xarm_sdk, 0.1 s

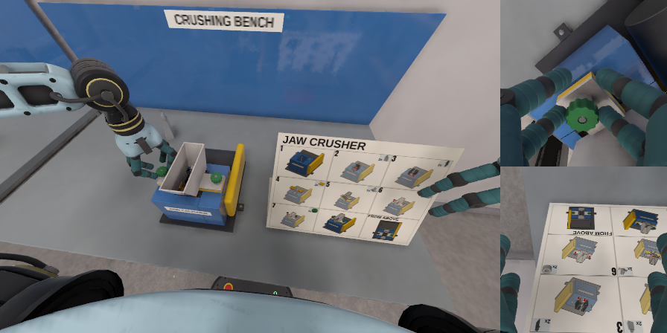R 284 -368 271, 0 0 -100, 0 100 0, 112, tips 19 -66 131, 19 66 131, -19 66 131, -19 -66 131. L 378 277 182, 0 0 -100, 74 -67 0, 18, tips 19 17 130, 19 -17 130, -19 -22 131, -19 20 131. Camera 126 6 541, 60 5 -79, 9 -100 0
right.set_servo_cartesian([283.7, -368.4, 270.9, -180.0, -0.1, -180.0])
right.set_gripper_position(850)
right.move_thumb(18.6, -65.9, 131.1)
right.move_index(18.6, 65.7, 131.2)
right.move_middle(-18.6, 65.7, 131.2)
right.move_ring(-18.6, -65.7, 131.2)
left.set_servo_cartesian([378.1, 277.3, 182.0, 179.9, 0.2, 47.8])
left.set_gripper_position(134)
left.move_thumb(18.6, 17.0, 129.8)
left.move_index(18.6, -16.9, 129.7)
left.move_middle(-18.6, -21.8, 130.8)
left.move_ring(-18.6, 20.2, 130.8)

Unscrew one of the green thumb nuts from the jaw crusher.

right.set_servo_cartesian([283.7, -368.5, 270.9, -180.0, -0.1, -180.0])
right.move_thumb(18.6, -65.8, 131.2)
left.set_servo_cartesian([373.9, 280.2, 182.6, 180.0, 0.2, 63.2])
left.set_gripper_position(4)
left.move_thumb(18.6, 8.4, 126.3)
left.move_index(18.6, -3.0, 124.1)
left.move_middle(-18.6, -3.2, 123.8)
left.move_ring(-18.6, 1.7, 123.8)
